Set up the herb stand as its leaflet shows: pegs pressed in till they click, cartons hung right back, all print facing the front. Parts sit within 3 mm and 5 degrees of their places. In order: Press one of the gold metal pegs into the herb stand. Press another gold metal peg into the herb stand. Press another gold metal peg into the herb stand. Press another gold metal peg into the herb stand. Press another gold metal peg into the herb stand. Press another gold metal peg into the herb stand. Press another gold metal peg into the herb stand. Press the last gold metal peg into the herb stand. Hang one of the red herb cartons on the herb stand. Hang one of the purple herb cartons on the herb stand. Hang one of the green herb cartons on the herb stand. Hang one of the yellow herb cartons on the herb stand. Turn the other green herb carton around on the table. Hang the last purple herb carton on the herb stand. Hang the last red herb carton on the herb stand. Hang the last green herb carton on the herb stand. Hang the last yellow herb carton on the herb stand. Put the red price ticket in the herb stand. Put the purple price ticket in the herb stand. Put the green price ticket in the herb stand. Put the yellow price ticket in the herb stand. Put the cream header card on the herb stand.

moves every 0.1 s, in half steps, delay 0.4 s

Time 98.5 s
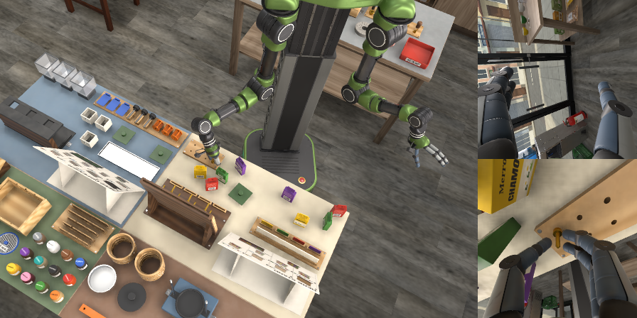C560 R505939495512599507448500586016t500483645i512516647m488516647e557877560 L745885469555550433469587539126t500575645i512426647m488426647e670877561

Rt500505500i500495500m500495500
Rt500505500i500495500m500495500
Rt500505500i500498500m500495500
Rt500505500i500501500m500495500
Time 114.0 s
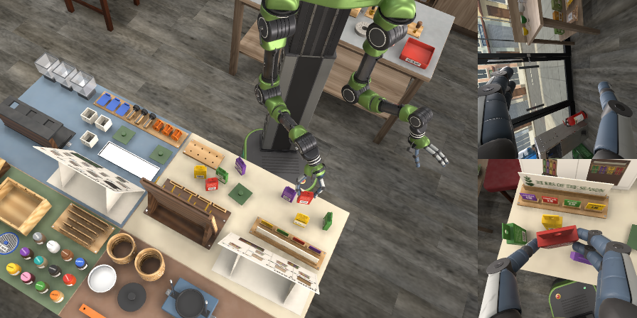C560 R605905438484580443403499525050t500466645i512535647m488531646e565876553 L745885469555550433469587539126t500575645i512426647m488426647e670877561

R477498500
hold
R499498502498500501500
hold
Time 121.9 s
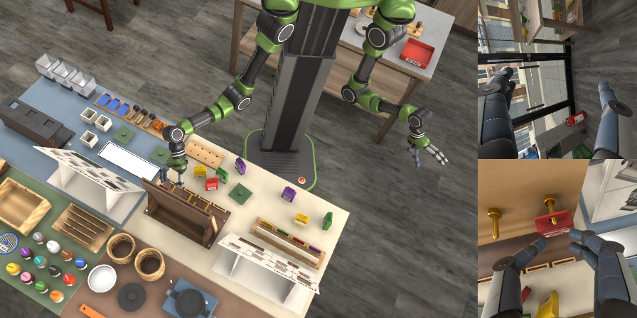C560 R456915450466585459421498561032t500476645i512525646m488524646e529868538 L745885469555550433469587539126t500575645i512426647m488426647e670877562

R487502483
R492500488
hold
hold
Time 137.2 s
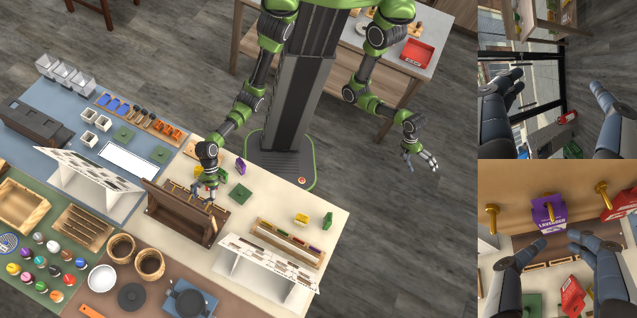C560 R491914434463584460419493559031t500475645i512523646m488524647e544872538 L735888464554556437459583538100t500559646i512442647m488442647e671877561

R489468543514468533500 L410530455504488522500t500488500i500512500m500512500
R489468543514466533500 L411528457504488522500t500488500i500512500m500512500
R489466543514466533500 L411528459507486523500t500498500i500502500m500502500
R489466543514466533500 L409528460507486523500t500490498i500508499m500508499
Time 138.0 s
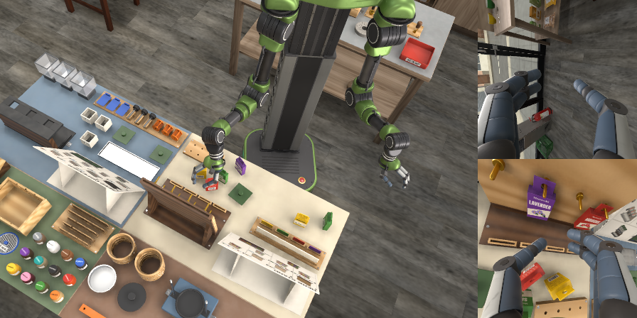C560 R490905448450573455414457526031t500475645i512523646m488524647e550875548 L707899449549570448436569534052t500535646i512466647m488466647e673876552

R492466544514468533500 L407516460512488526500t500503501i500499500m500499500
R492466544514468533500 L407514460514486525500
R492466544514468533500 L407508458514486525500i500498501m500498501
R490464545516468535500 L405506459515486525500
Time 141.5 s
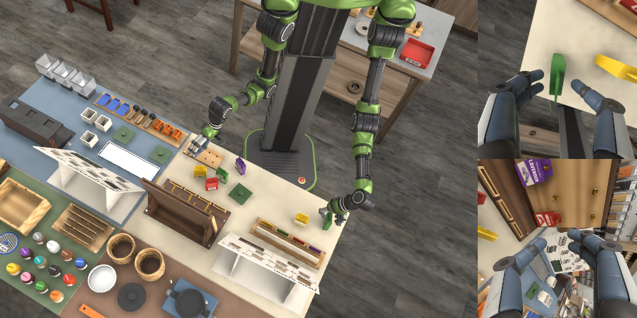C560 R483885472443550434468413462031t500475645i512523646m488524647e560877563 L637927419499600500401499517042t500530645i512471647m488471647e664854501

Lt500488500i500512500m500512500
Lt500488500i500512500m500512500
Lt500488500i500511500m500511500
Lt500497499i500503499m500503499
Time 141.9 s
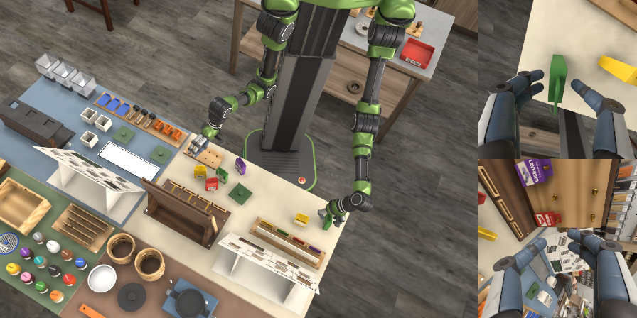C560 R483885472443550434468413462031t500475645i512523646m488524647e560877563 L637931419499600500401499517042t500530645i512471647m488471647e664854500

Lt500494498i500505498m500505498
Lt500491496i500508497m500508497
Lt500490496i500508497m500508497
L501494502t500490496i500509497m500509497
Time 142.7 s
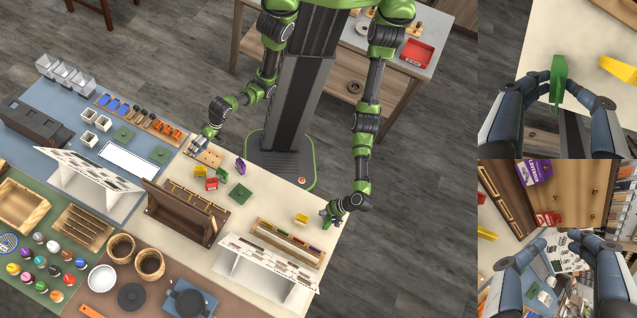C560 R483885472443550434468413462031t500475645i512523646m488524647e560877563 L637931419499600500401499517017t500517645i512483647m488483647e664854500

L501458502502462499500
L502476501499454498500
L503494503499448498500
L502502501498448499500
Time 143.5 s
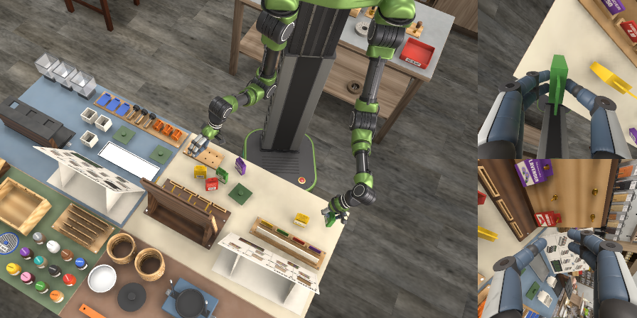C560 R483885472443550434468413462031t500475645i512523646m488524647e560877563 L637920419500600501401500490017t500517645i512483647m488483647e664859506

L502492501498448501500
L502494501498448501500
L501510504498448501500
L501528502498452501500
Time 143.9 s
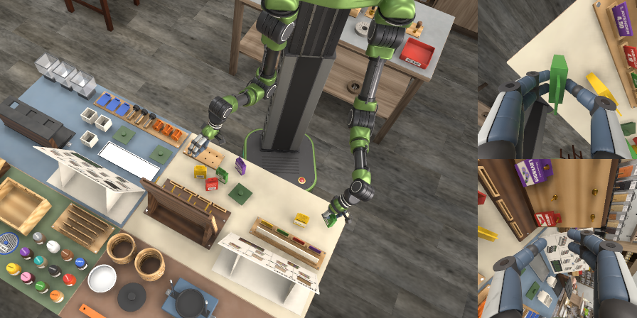C560 R483885472443550434468413462031t500475645i512523646m488524647e560877563 L637921419500600501408501461017t500517645i512483647m488483647e664862511

L501546504498464501500
L503556503
L502548501
L501532502
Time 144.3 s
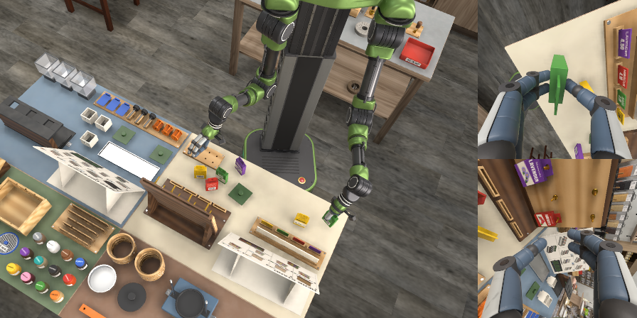C560 R483885472443550434468413462031t500475645i512523646m488524647e560877563 L637921419500600501423500437017t500517645i512483647m488483647e664864515

hold
L501504502500500500500
hold
hold
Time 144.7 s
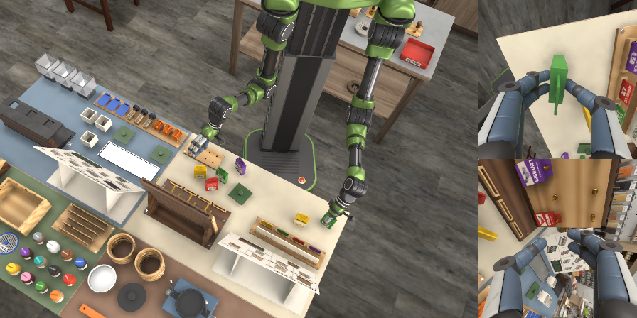C560 R483885472443550434468413462031t500475645i512523646m488524647e560877563 L638930419500600500431500428017t500517645i512483647m488483647e664866517

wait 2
L501498502t500493498i500507498m500507498
L499500502t500498499i500502499m500502499
Lt500501500i500499500m500499500
L501494502t500502500i500498500m500498500
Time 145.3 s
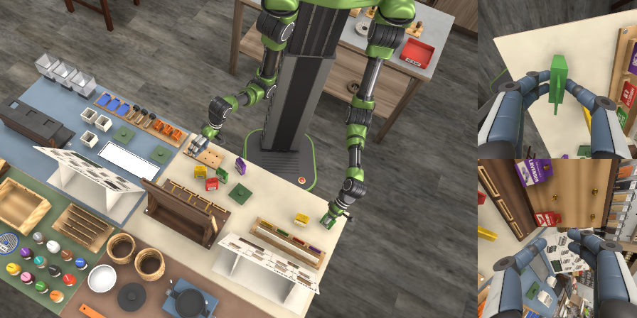C560 R483885472443550434468413462031t500475645i512523646m488524647e560877563 L638931419500600500431500428017t500517645i512483647m488483647e663865517

L501462502t500503500i500497500m500497500
L501426502t500500499i500499500m500499500
L501400504498504499500t500504500i500495500m500495500
L502396506496510499500t500513501i500487500m500487500
L505414509489522499500t500521501i500479500m500480500
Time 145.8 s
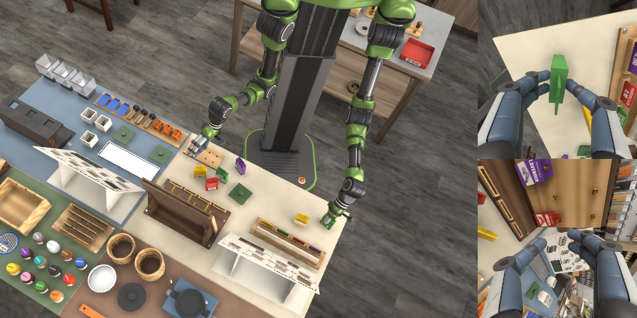C560 R483885472443550434468413462031t500475645i512523646m488524647e560877563 L637931419500600500431500428021t500519645i512482647m488481647e663865517

L507438510485534500500i500483500m500483500
L512464513481542499500
L513478517481544499500t500504500
L516490518479544500500
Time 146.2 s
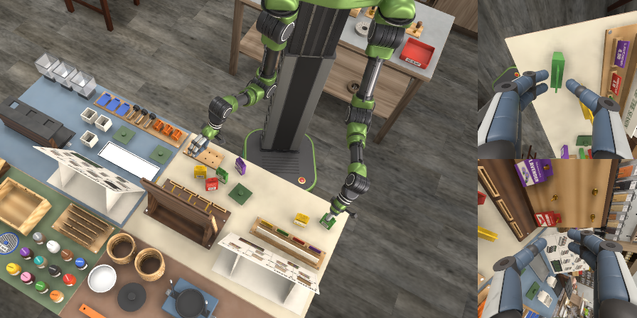C560 R483885472443550434468413462031t500475645i512523646m488524647e560877563 L637918419500600499430499429031t500524645i512476647m488476647e664866518

L516496520479544500500
L516500518477546500500
L516502518477546498500
L513504517477546498500
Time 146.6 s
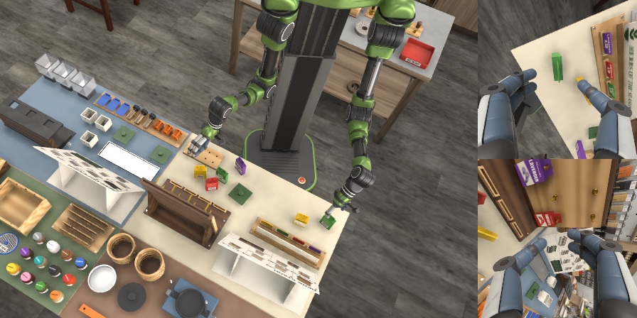C560 R483885472443550434468413462031t500475645i512523646m488524647e560877563 L638910420500599490417494444064t500541645i512460647m488460647e665868521

L513504517477546498500
L513504517477546500500
L514504519477544500500
L516504518477544500500
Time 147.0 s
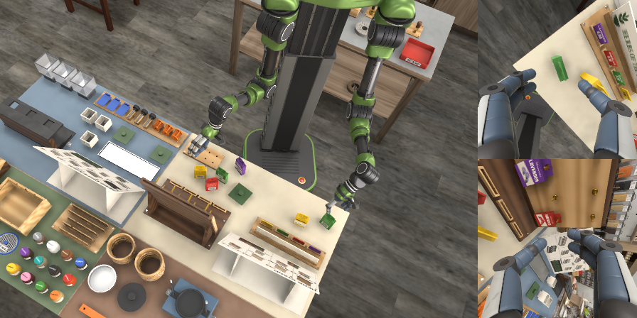C560 R483885472443550434468413462031t500475645i512523646m488524647e560877563 L641910423496598478406489468065t500542646i512459647m488459647e667870526

L516504518477544500500
L516504518479546498500
L516506518479546498500
L516506518477546500500
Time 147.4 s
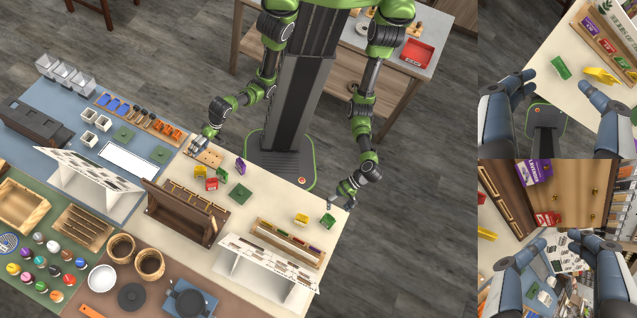C560 R483885472443550434468413462031t500475645i512523646m488524647e560877563 L642911425490594468401487494065t500542646i512459647m488459647e669872530

L518508518477546500500
L515510516477544500500
L513514515477544500500
L507518510477544500500
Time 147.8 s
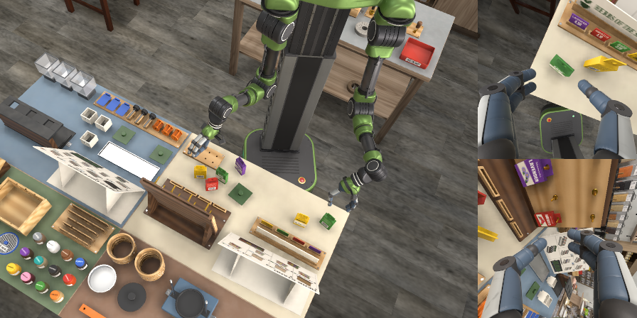C560 R483885472443550434468413462031t500475645i512523646m488524647e560877563 L645911428482590460403489520065t500542646i512459647m488459647e671872533

L503522503477544500500
L493530492483536499500
L487536483487524500500
L485530484
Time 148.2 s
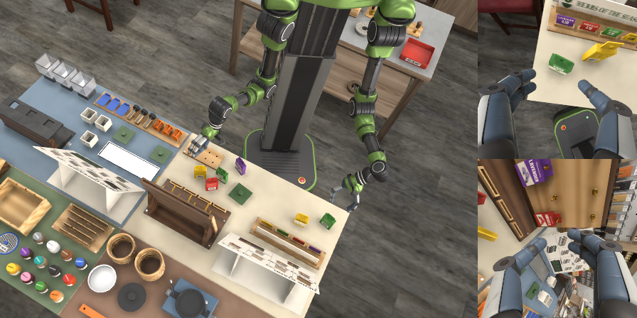C560 R484885472443550434468413462031t500475645i512523646m488524647e560877563 L647913430471584454410493544065t500542646i512459647m488459647e672873534

L491520490
hold
hold
hold
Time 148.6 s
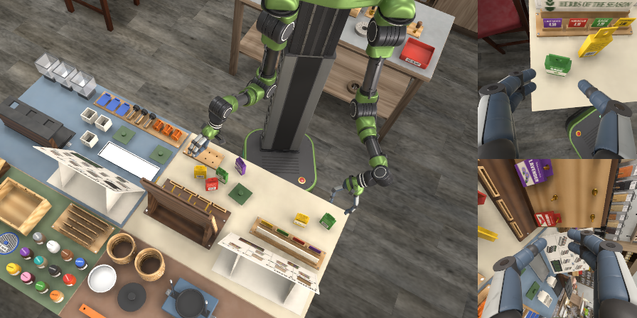C560 R484885472443550434468413462031t500475645i512523646m488524647e560877563 L646917429462579453421499562065t500542646i512459647m488459647e673872531

hold
hold
R530506504504492499500 L498506499500502500500
R562512507506484498500 L494516493
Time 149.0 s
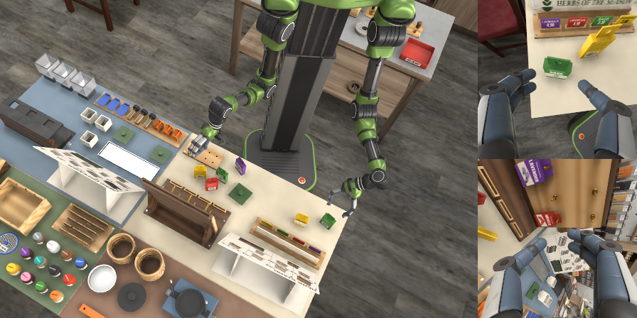C560 R483885472443550434468413462031t500475645i512523646m488524647e560877563 L645920428461579452423500563065t500542646i512459647m488459647e673871529

R598520513510476497500 L488528487
R619522515512472497500 L482536482500502500500
R630524516512470497500 L479542477
R636524515513468496500 L478544475
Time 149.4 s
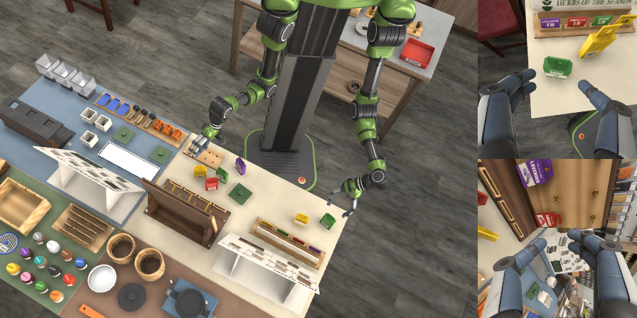C560 R485885472445551434468414461031t500475645i512523646m488524647e560877563 L645920427461579452423500564065t500542646i512459647m488459647e673871529

R636526515513466496500 L479538479
R636526515513466494500 L485528484t500496500i500504500m500504500
R635526519513466494500 L491516492t500488500i500512500m500512500
R634528526513464494500 L497502497t500488500i500512500m500512500
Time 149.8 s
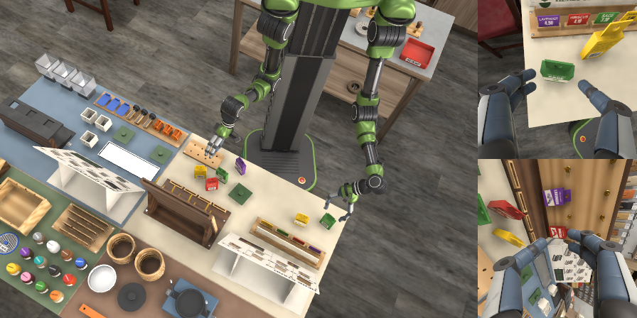C560 R504889474455555430473417451031t500475645i512523646m488524647e566876571 L642926424460579453424500564065t500542646i512459647m488459647e673870525

R634528532513464494500 L499478502t500497500i500502500m500502500
R630530539511462495500 L501452502t500496499i500505499m500501499
R625532545508462493500 L501424502t500492498i500509498m500503499
R616530549506462492500 L501402502t500491498i500510498
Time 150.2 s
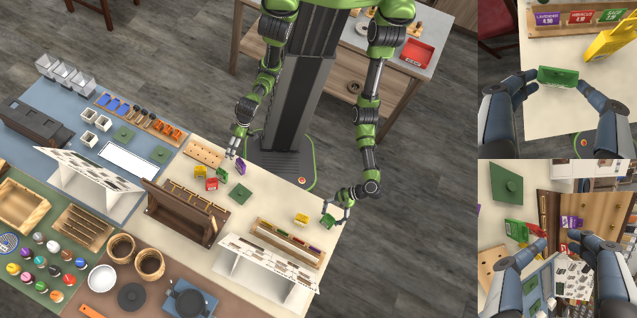C560 R526894477469562427481421441031t500475645i512523646m488524647e568874582 L639931421460579453424500565054t500536646i512464647m488466647e672868520

R600528550504466493500 L499382502t500488498i500513498m500507499
R581522543502472493500 L499368502
R553514531 L499360502t500489498
R528506517501490496500 L501364502
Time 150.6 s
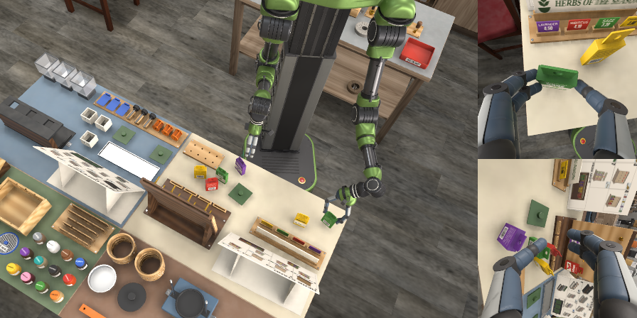C560 R546899483486567427492426434031t500475645i512523646m488524647e565872593 L640924421460579453424500565051t500534645i512464647m488469646e672868522

R510502507 L500400500
L500442500
hold
hold
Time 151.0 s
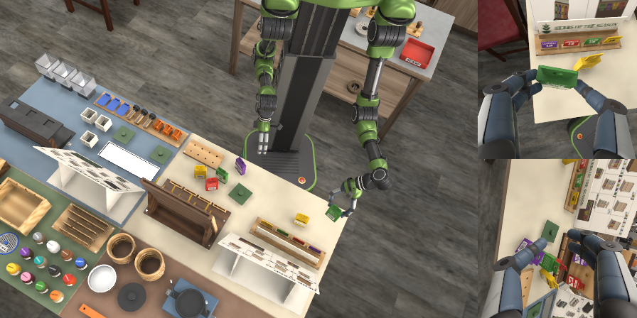C560 R559902489498568427499427432031t500475645i512523646m488524647e561868603 L639903421460579453423500564050t500533645i512464647m488469646e672868522

hold
hold
B500498500
B499493500
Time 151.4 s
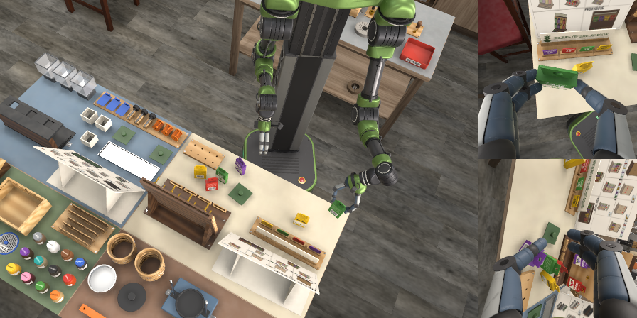C560 R560902490500568427499427432031t500475645i512523646m488524647e561868603 L639894421460579453424500564050t500533645i512464647m488469646e672868521

B498485499
B497476498
B496468498
B495461498
B494454497
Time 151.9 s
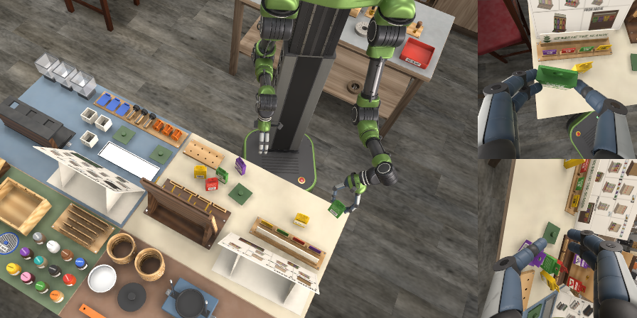C560 R559902490500568427499427432031t500475645i512523646m488524647e560868603 L639894421460579453424500565050t500533645i512464647m488469646e671868521

B493447496
B492442496
B492437496
B492434496
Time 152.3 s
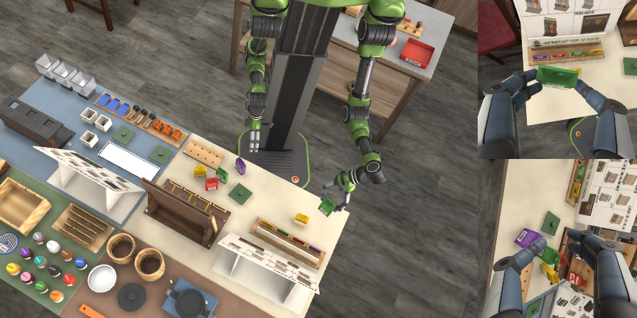C560 R547902492499568427499427432031t500475645i512523646m488524647e548868605 L626894423460579453424500565050t500533645i512464647m488469646e659868522

B491430496
B490428496
B490427495
B491428495
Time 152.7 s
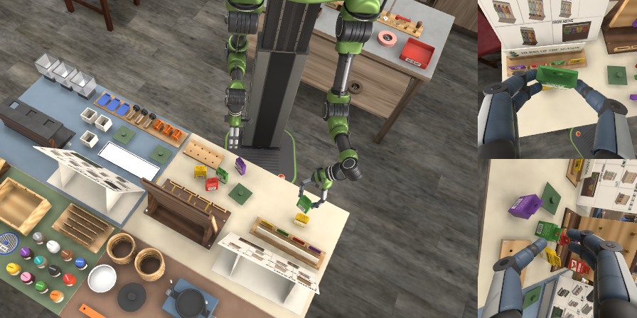C560 R522902496498568427498427432031t500475645i512523646m488524647e525868610 L601894426459579454425500566050t500533645i512464647m488469646e635868525

B491428495
B491430496
B491433496
B492437496
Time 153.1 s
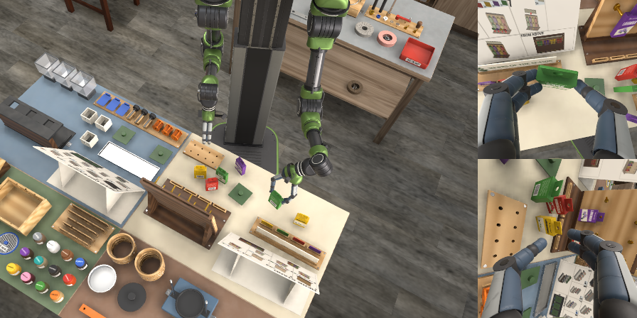C560 R492902501498568427497427432031t500475645i512523646m488524647e496868615 L570894431459579454425500567050t500533645i512464647m488469646e605868529

B493441496
B493446497
B494453497
B495460498
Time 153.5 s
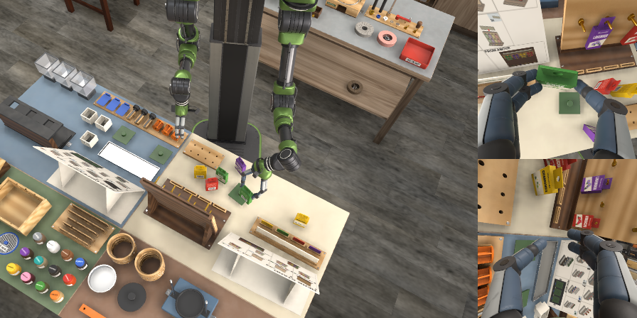C560 R462902507497568427496427432031t500475645i512523646m488524647e468868621 L539894435458579455426500568050t500533645i512464647m488469646e576868533

B496467498
B496475499
B498483499
B499492499
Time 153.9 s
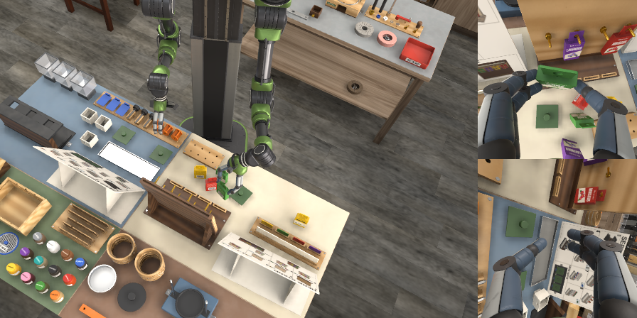C560 R439902512496568427495427432031t500475645i512523646m488524647e446868625 L515894439458579455427500568050t500533645i512464647m488469646e553868537

hold
hold
hold
hold
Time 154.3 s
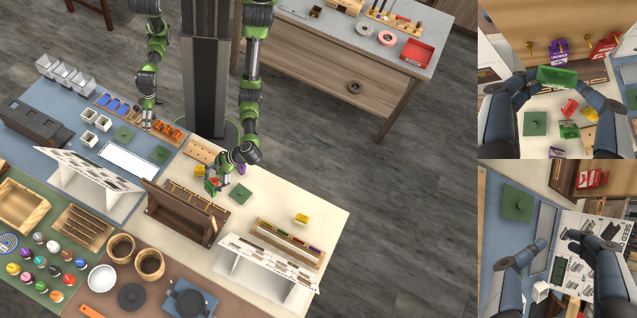C560 R427902514496568427495427432031t500475645i512523646m488524647e435868628 L503894442458579455427500569050t500533645i512464647m488469646e542868539

hold
R469492492499510503500 L507524489501488497500
R441482478497518503500 L519552474505476496500
R410470466498530505500 L530582460509464495500
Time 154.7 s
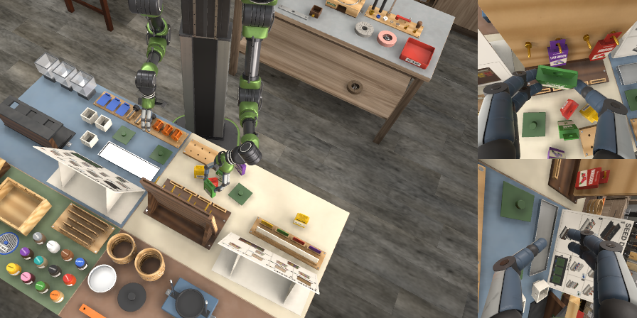C560 R428902514496568427495427432031t500475645i512523646m488524647e435868628 L503894441458579455427500569050t500533645i512464647m488469646e541868539

R389462463496536508500 L535596448508460493500
R375458465494538508500 L526592440508460493500
R366458475492540507500 L511580435506462494500
R362462487489538506500 L493554437504472494500
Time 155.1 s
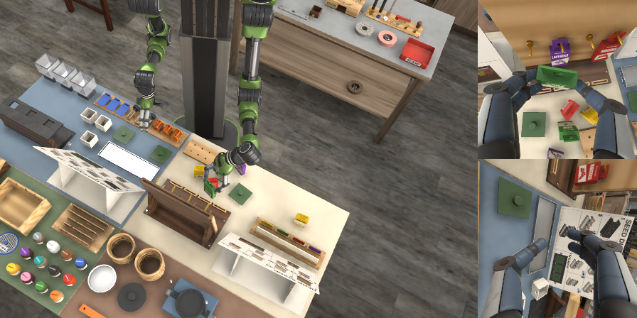C560 R424901513492568427493427432031t500475645i512523646m488524647e436868626 L504897440460580454424500565050t500533645i512464647m488469646e541868539

R361464496487538507500 L480530443
R362466504486538507500 L480512460
R360464507486538507500
R361466509486536507500 L495500493
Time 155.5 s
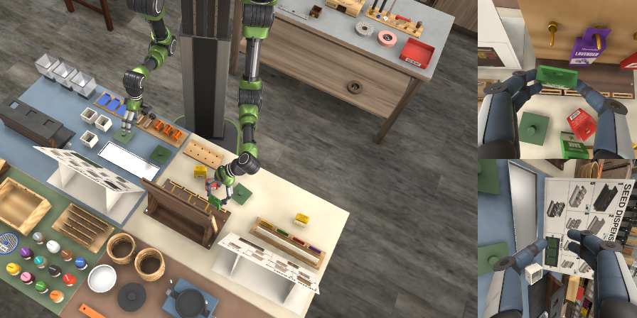C560 R405895507476565428483424437031t500475645i512523646m488524647e440872614 L509911431473583451412500548050t500533645i512464647m488469646e541866536

R360468505486536507500
R365474497486532507500
R372482486487530507500
R389490480491524503500
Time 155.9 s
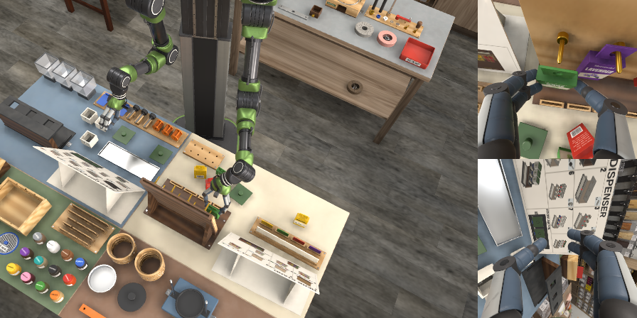C560 R383890506460559430473420447031t500475645i512523646m488524647e442875604 L506916423478584451409501542050t500533645i512464647m488469646e539862530

R410498479492520503500
R444500486
R472500493
hold
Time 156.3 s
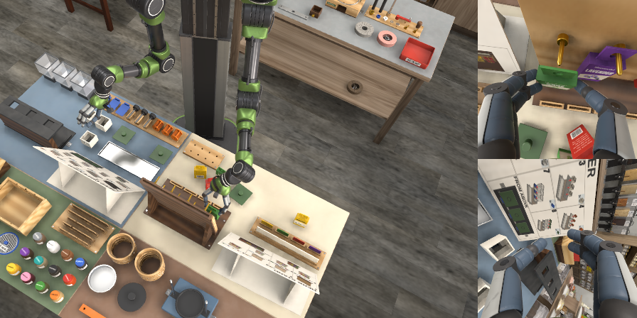C560 R361885505446553434467415458031t500475645i512523646m488524647e438876594 L506916423478584450409501542050t500533645i512464647m488469646e539862529

hold
hold
hold
L499498498498498501500
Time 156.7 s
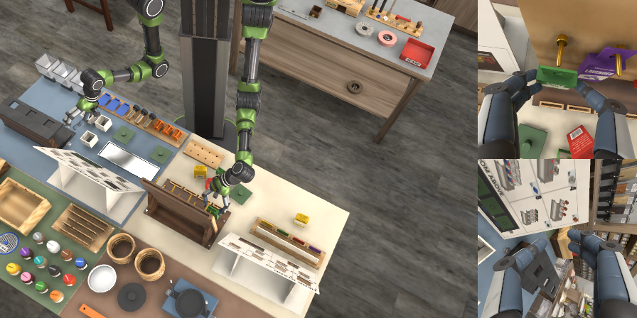C560 R349885502440550437465414464031t500475645i512523646m488524647e432877587 L506916423478584450409501542050t500533645i512464647m488469646e539862529

L499498496496498499500
L497498491
L493500486
L489500481
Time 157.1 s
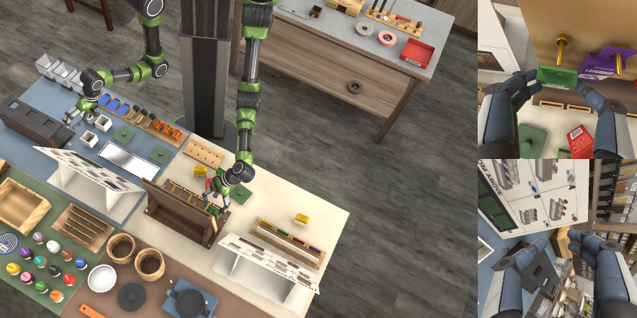C560 R349885502440550438465413464031t500475645i512523646m488524647e432877587 L506916423478584450409501542050t500533645i512464647m488469646e539862529

L489502481t500492499i500510499m500506499
L491502486t500497500i500503500m500502500
Lt500501500i500499500m500499500
Lt500502500i500498500m500498500
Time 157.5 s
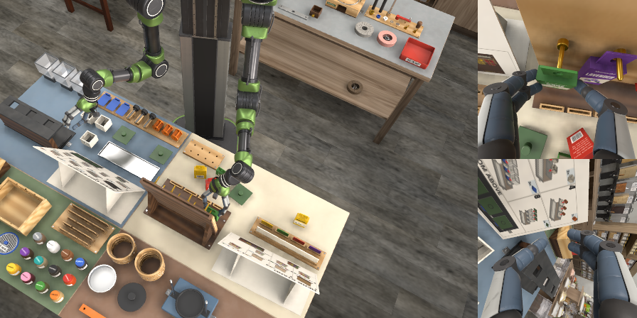C560 R349885502440550438465413464031t500475645i512523646m488524647e432877587 L505916421479583449409502541050t500533645i512464647m488469646e539862529

Lt500503500i500497500m500496500
Lt500504500i500496500m500495500
Li500497500
Li500500499m500496500
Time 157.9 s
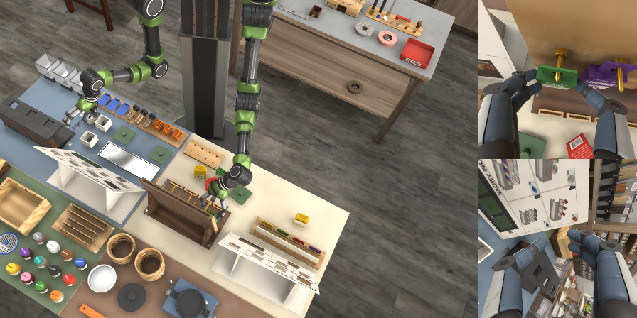C560 R349885502440550438465413464031t500475645i512523646m488524647e432877587 L504916418479583449409502541052t500535646i512463647m488468647e538860526

L504498505i500502500
L512494521t500501500i500502500
L522492537500498500500t500496500i500504500m500504500
L519490536499492498500t500495500i500505500m500505500
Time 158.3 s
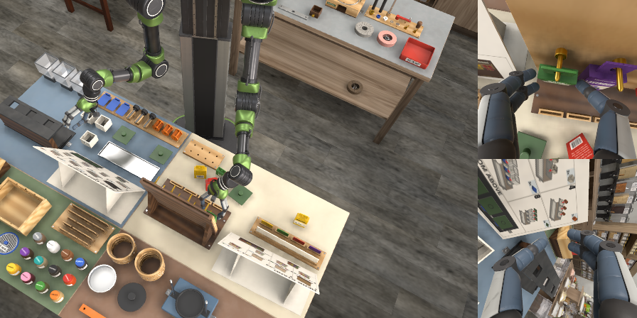C560 R349885502440550438465413464031t500475645i512523646m488524647e432877587 L504916418479583449409502541060t500538646i512459647m488464647e538860526

L511492524497486499500t500495500i500505500m500505500
L501494510497486499500t500495500i500505500m500505500
L499498504t500498500i500502500m500501500
Lt500494499i500504499m500504499
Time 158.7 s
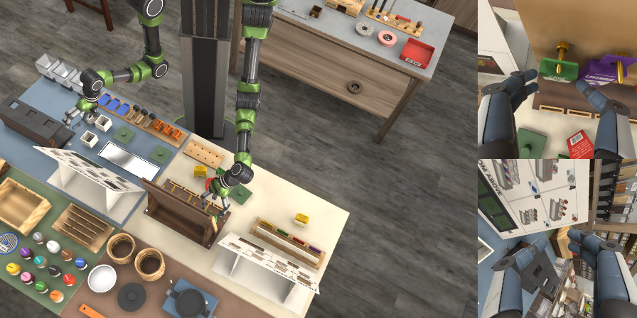C560 R349885502440550438465414464031t500475645i512523646m488524647e432877587 L506916421479583449408502540057t500537646i512462647m488464647e539861528

Lt500498500i500502500m500501500
Lt500495499i500505499m500504499
Lt500496500i500505500m500504500
Lt500496500i500505500m500504500
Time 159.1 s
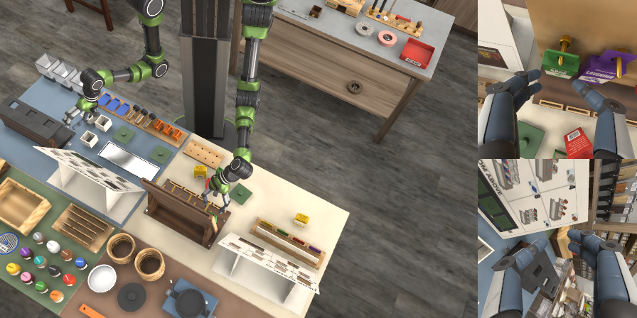C560 R349885502440550438465413464031t500475645i512523646m488524647e432877587 L506915423483583447406503534048t500532646i512467647m488468647e539864533

Li500504501m500504501
Li500501500m500500501
Lt500495499i500504499m500504499
Lt500499500i500502500m500502500
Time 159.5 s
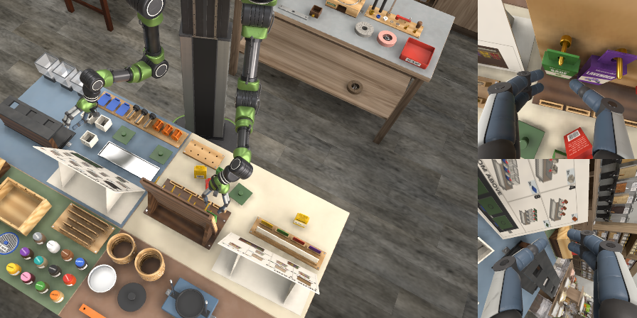C560 R349885502440550438465413464031t500475645i512523646m488524647e432877587 L506915423483583447406503534038t500527645i512472646m488472646e539865533

L500498500t500496499i500505499m500504499
L498500494t500502501i500500501m500500501
L493502486i500499500
L490504478
L489504476
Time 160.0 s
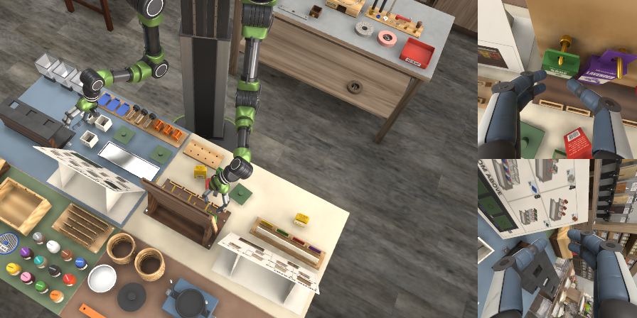C560 R349885502440550438465413464031t500475645i512523646m488524647e432877587 L506915423483583447406503534030t500523645i512476646m488476646e539865533

L491502480
L493500487
hold
hold
